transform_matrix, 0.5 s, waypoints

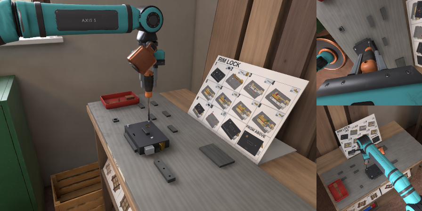R 752 39 207, 0 0 -100, 98 -21 0, 33. Camera 464 -708 478, 37 84 -41, 92 -40 0
matrix: 0.208 0.978 -0.002 0.752 0.978 -0.208 -0.004 0.039 -0.005 -0.001 -1.000 0.207; gripper: 0.033

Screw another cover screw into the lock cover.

matrix: 0.037 0.999 -0.002 0.752 0.999 -0.037 0.002 0.039 0.002 -0.002 -1.000 0.215; gripper: 0.023
